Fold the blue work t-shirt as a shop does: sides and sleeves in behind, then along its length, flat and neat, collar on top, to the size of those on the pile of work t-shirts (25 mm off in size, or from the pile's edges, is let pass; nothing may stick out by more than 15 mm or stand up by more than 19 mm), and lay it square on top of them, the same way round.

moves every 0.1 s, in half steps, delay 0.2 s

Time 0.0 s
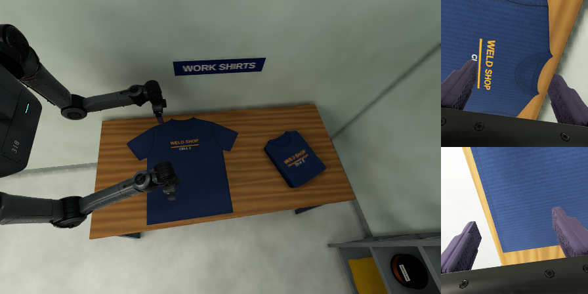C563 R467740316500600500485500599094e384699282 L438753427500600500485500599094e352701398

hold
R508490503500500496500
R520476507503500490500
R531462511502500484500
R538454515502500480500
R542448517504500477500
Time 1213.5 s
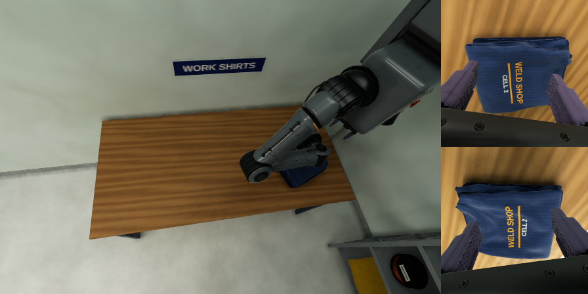C563 R693740403491600501564507424091e768670431 L620739361503600508466494594090e553670317

R502498499500510496500e510494409 L503498501496492502500e611498402
R503498503500508496500e507488411 L494500496497492503500e620484408
R501498502500508496500e500486411 L492500497497492503500e620480425
R501498502500508496503e494486407 L493498499497492503503e627480440
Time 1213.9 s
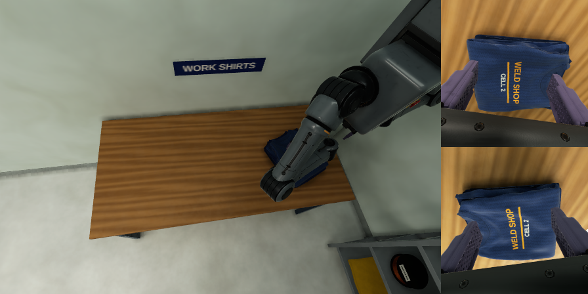C563 R693739403495600500558503418091e770668413 L620738361503600504458497591090e575669298

R496496502500510496500e482480382 L500496504497490503500e660478452
R503496501500512494500e470474368 L496498495495488504500e678468464
R509498501500510496500e477476412 L493500488495490504500e620470481
R504498500501504497500e492490469 Le545488494
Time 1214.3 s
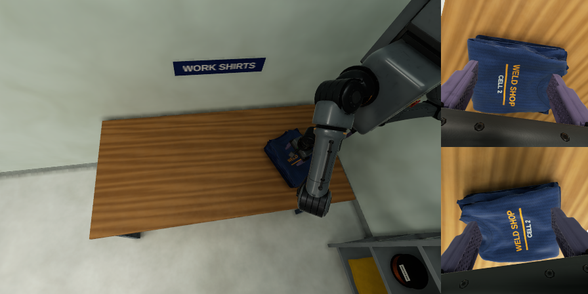C563 R693738404499600500551500414091e766664388 L620738361502600501451500587090e608664288

Re496500495
hold
hold
hold
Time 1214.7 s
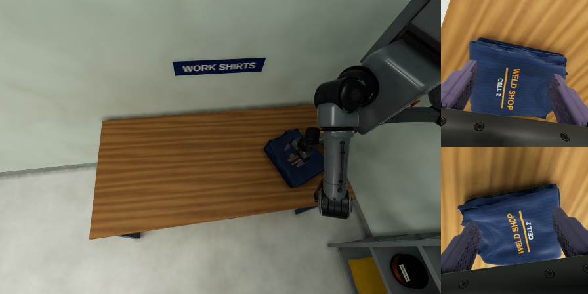C563 R694738404500600500550500413094e765663385 L619738360500600500450500587093e612662286

hold
hold
R497510499500500500496e504498500 L503508501500500500496e509500501
R496520495500500500491e506494500 L507518501498500501491e508500499
R497526493e507496508 L511526500e494498496
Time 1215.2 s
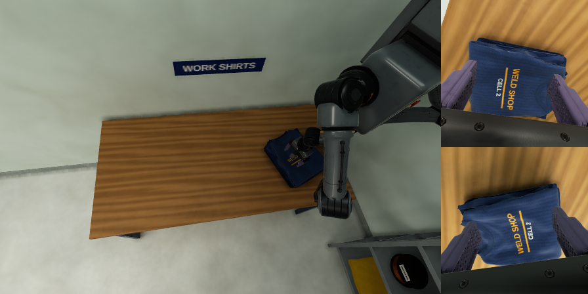C563 R694739404499600500550500413094e765663385 L619738360500600500450500586093e613662286

R496526491500500500485e510500513 L511528500500500500485e482496494
R494530492 L511530500e482498492
R494534492500500500478 L511532500500500500479e488498496
R494536492 L512534502e494500496
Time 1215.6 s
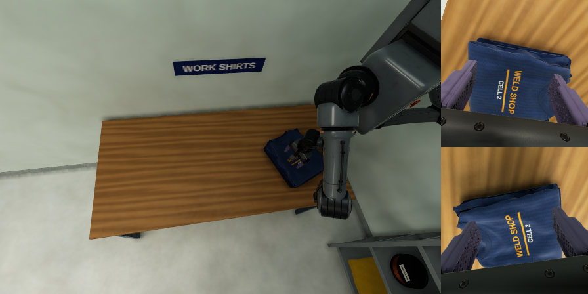C563 R693745402500600500550500413087e766663386 L621745360500600499450500587093e611662286

R494536490498500501493 L513538501502500499472
R494538490 L513540499
R495540489501500502493 L513540499500500500487
R495542489 L513540501
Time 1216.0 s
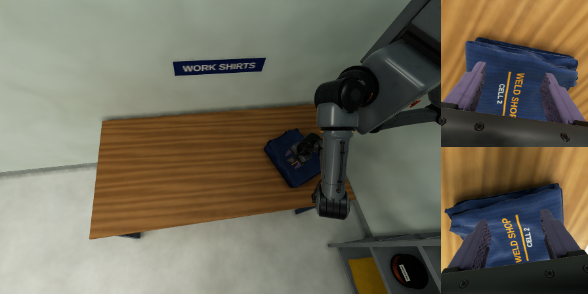C563 R692753399500600500550499413066e766664388 L624753360500600500450500587065e610662286

R495542489500500500494 L515542500499500498493
R494542490 L512542497
R494542490500500500494 L510542498500502500494
R495542489 L513542499
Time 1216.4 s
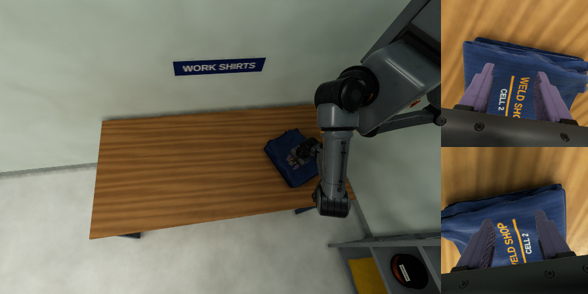C563 R691763397500600500550500413053e764665387 L627763360500600499450501586052e612664288

R496542491498500501495 L511542500502500499495
R499540492 L508542499
R497538493501500502495 L510540498500500500496e518510512
R496538491 L508536499
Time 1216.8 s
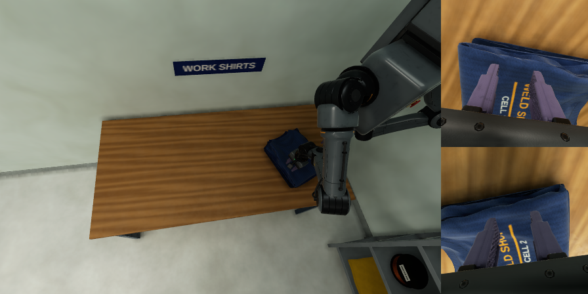C563 R690772395500600500550500413042e761668386 L629772360500600500450500587041e614666290

R497536493500500500497 L507534497500500500496
R498532494 L507532497
R500528494 L506530498
R500526494 L506526500
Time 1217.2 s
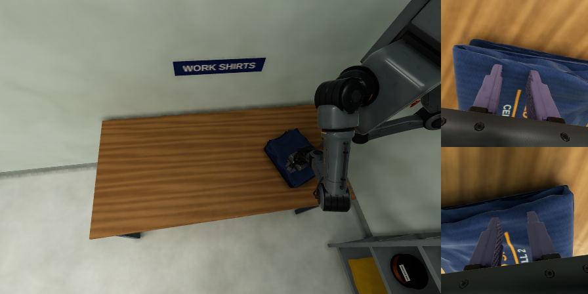C563 R689780393500600500550500413034e758670385 L631780359500600499450500587033e617669293

R498522496 L504522498
R499512498 L502512499
R500502500500500500503 L500502500500500500503
R502500499 L500500500
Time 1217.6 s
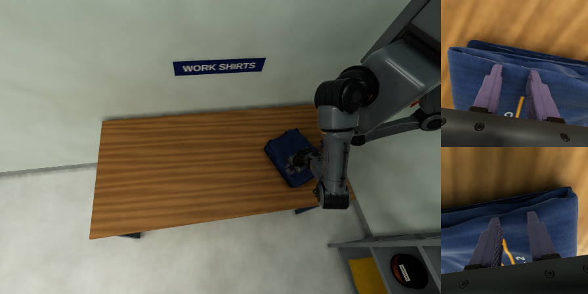C563 R689785392500600500550500413034e756672384 L632785359500600499450500587033e618670295

L500500500
R500500500500500500494 L500500500500500500497
hold
hold
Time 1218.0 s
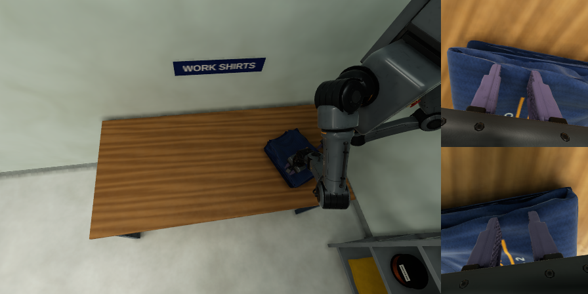C563 R689785392500600500550500413037e756672385 L632785359500600500450500587036e618670295

R499502498500500500505 L500502500
R499506498 L500506500500500500506
R499510498 L501510502
R498510501 L503512501
R498512501 L503512501
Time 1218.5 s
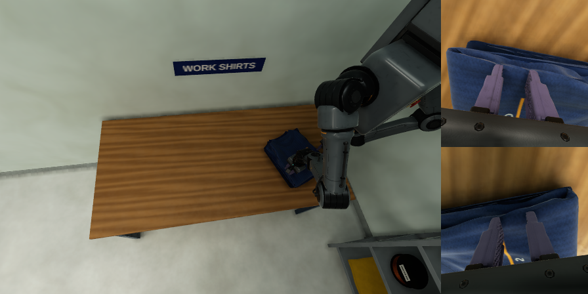C563 R689786392500600500550500413032e755672384 L632786359500600500450500587031e618671295

R497512499 L503512501
R497512499 L503512501
R497512499 L503514501500498500500
R497514499 L503514501
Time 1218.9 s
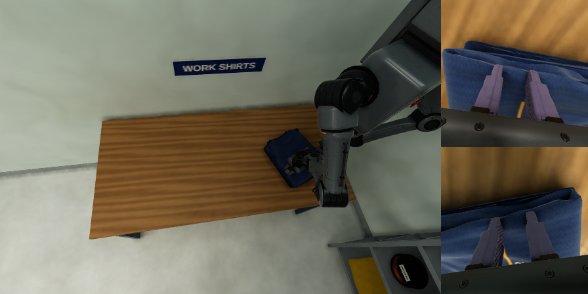C563 R689789392500600500550500413032e753673384 L632789359500600499451500587031e619672297

R497512497 L503512501
R497512497 L503512501
R499512498 L503512501
R498508501 L503510501
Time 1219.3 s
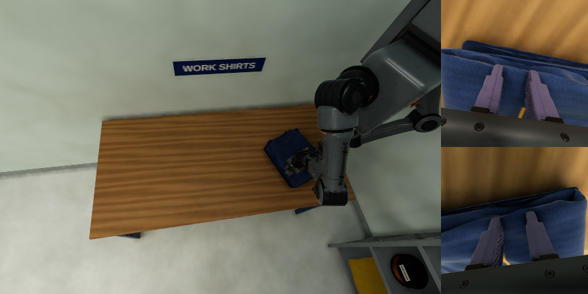C563 R688792391500600500550500413032e751675384 L633792360500600500450500586031e619673299

R498506501 L501506502
L500504500
R502502499
hold
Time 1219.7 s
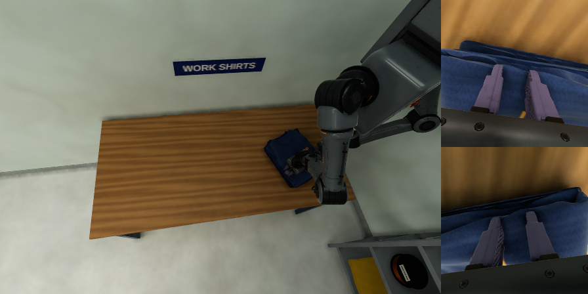C563 R688793392500600500550500413032e751675385 L633793360500600500450500586031e620674299

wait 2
R499502498
R499504498 L500504500
R500508500 L500506500
R500510500
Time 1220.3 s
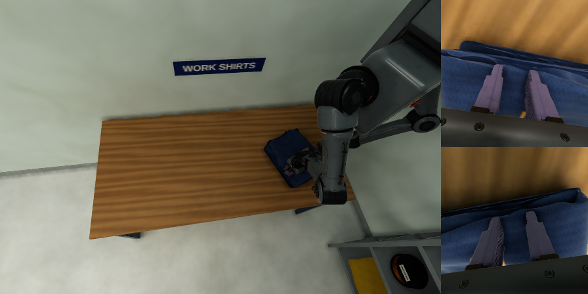C563 R688793391500600500550500413032e750676384 L633793360500600500450500586031e620674300

R500510500 L500504500
R500508500 L500506500
R500508500
R500508500 L502504499
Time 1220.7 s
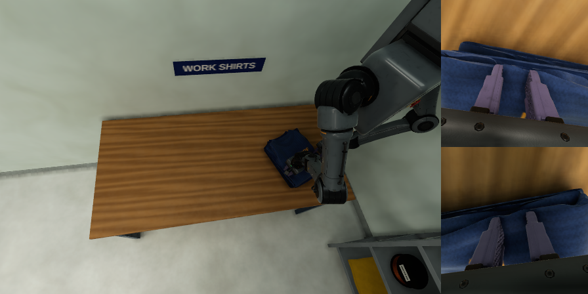C563 R688795391500600500550500413032e750676385 L633794360500600500450500586031e620675300

R500506500500500500497 L500506500
R500506500500500500509 L500506500
R500508500
R500508500 L499506498
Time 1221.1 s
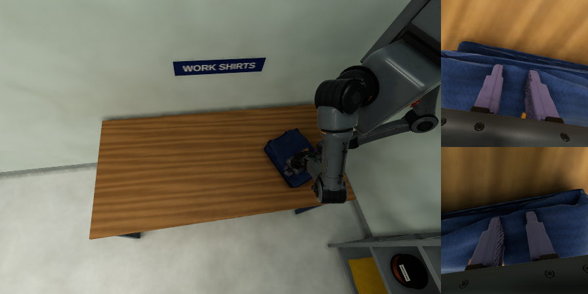C563 R688796391500600500550500413032e749677385 L633795360500600500450500586031e620675301

hold
R500510500 L499506498
hold
R501508502 L499506498
L499508498
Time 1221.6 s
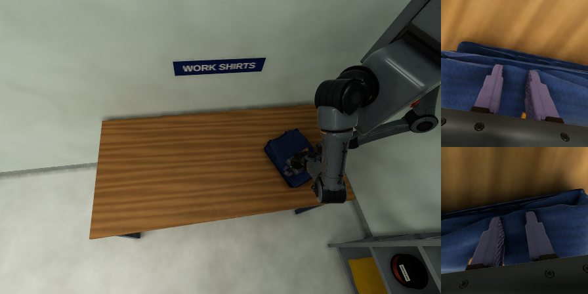C563 R688796391500600500550500413031e749677385 L633796360500600500450500586031e620675301

hold
hold
L499508498
hold
hold
hold
hold
hold
L499510498
hold
L499508498
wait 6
R501498502 L499500498
R501490502 L499490498
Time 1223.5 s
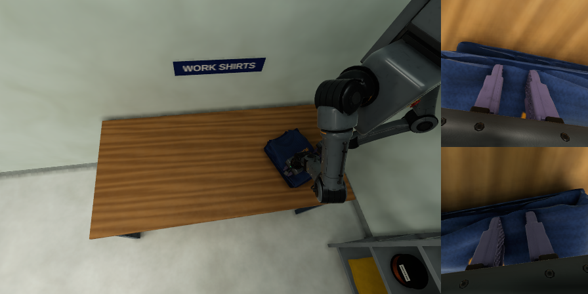C563 R688796391500600500550500413031e749677385 L633796360500600500450500586031e620675301

R501484502 L500484500
R500476500 L501478502
R498474501 L499476503
R498476505 L495476504
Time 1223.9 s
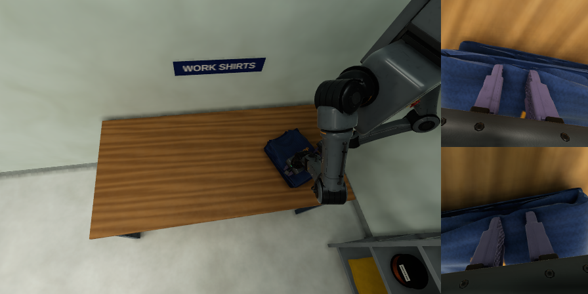C563 R688792391500600500550500413031e751675385 L633792360500600500450500586031e619674299

R493474514 L491474510
R491474519 L490474517
R486480523 L486480525
R485488526499498498500 L485488528
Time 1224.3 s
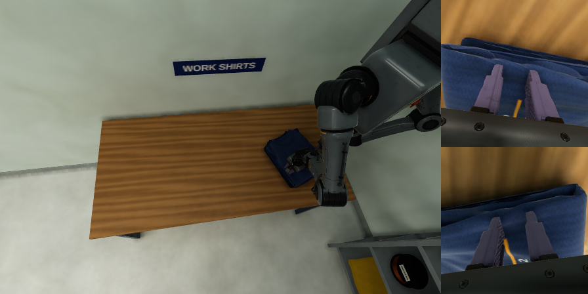C563 R686786394500600500550500413031e753674385 L632786362500600499450500586031e618673297

R484494528 L485494526
R485500528 L485498526
R486500525 L485500526
R485500528 L485502526
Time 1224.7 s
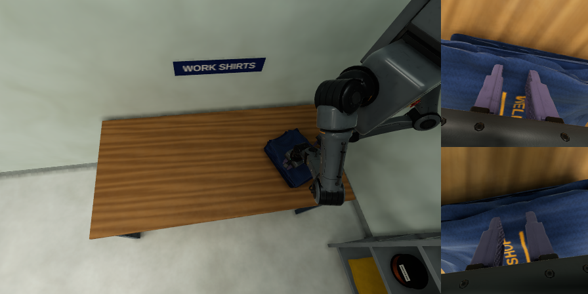C563 R683785400501600500551499414031e752676388 L628784368500600499450500586031e617675299

R485500526 L486502525
R486500523 L486500523
R487500521 L489500520
R490502517 L490500517e506506508
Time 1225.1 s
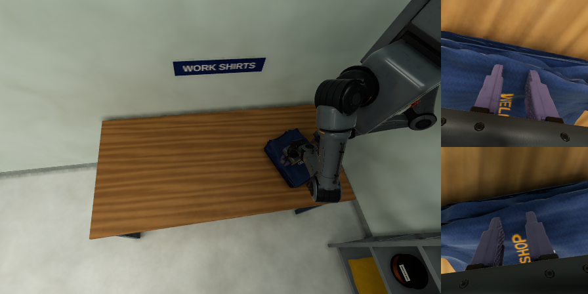C563 R680784405501600500551499414031e750678389 L625785373500600500450500586031e616677302

R496502510
R499500503 L499500503
hold
hold
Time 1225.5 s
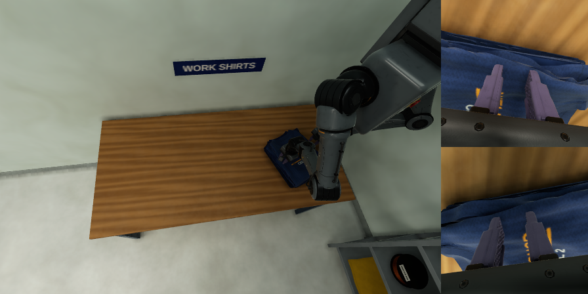C563 R678785408501600500551499414031e749679390 L624784376500600499450500586031e617678304

R500504500 L500504500
R499508498 L500508500
R497510499 L503510501
R497510499 L503512501
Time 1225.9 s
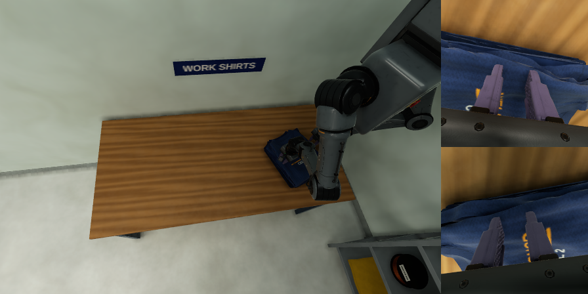C563 R678785408501600500551499414031e749679390 L624785376500600500450500586031e617679304

R498512501 L503512501
R497514499 L501512502
R497514499501502502500 L503514501503500501500
R499514498 L503514501
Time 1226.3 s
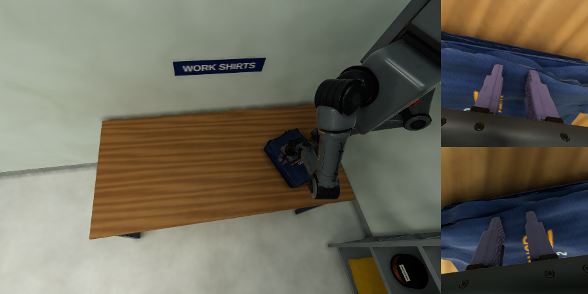C563 R678788407501600500551500414031e747680390 L624788376500600499450500586031e618679305

R498514496 L503514501
R497514499 L501514502
R497512499 L502512504
R500510500 L503510501
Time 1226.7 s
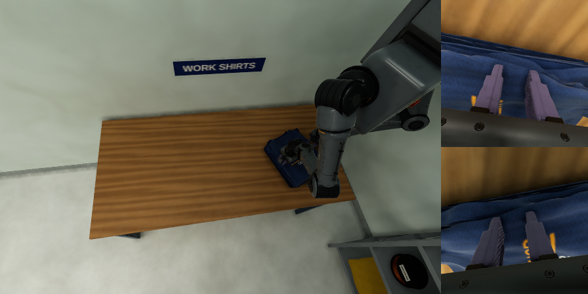C563 R677791407500600500550500413031e745681389 L625791376499600501450499586031e618680307

R500510500 L503510501
R497508499 L502508499
L500504500
hold
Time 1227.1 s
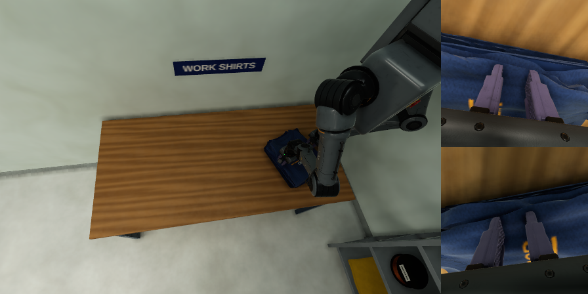C563 R677793407500600500550500413031e744682389 L625793377500600501450499586031e618681308

L500502500
hold
R500502500
R500504500 L500504500
R500506500 L500506500
R500508500 L500506500
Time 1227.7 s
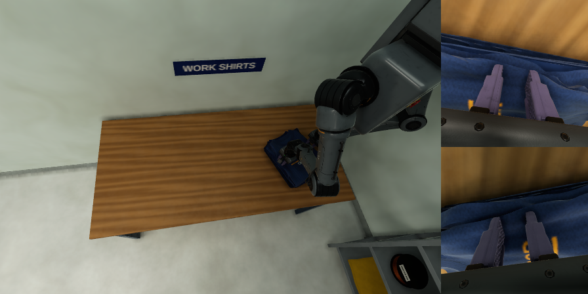C563 R677793407500600500550500413031e744682389 L625793377500600501450499586031e618681308

R500508500
R500508500 L500504500
R500508500 L500506500
R500508500 L500506500
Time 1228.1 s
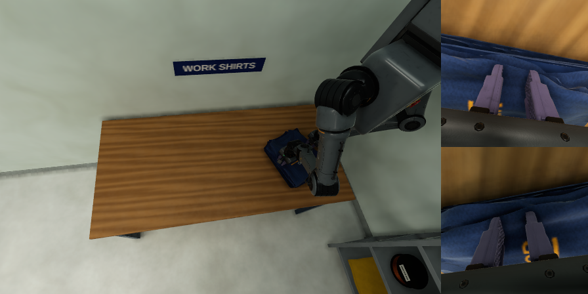C563 R677795407500600500550500413031e743682390 L625794377499600501450499586031e619681309

R502508499 L500506500
hold
R500508500 L500506500
L499506498
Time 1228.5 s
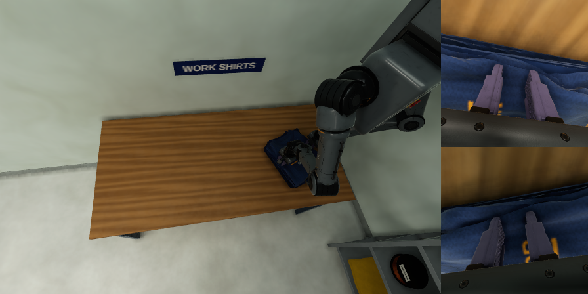C563 R677796407500600500550500413031e743682390 L625795377500600501450499586031e619682309

hold
R502508499 L499506498
hold
L499506498
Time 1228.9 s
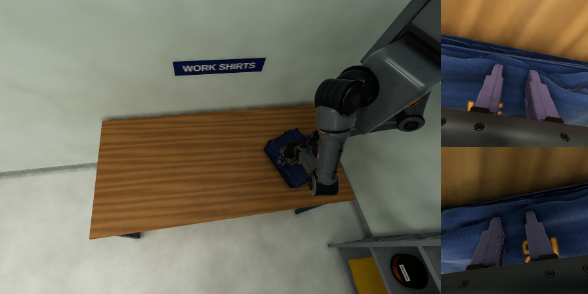C563 R677796407500600500550500413031e743683390 L625795377500600501450499586031e619682309

L499508498
R502510499
hold
R502508499
L497508499
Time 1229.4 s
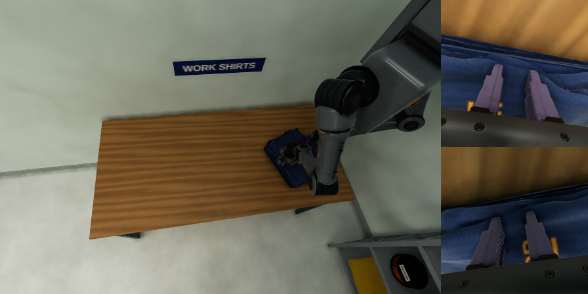C563 R677796407500600500550500413031e743683390 L625796377500600501450499587031e619682309

hold
hold
L499508498
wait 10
R502502499 L499500498
R500492500 L499492498
R500484500 L498486501
R501478502 L498478501
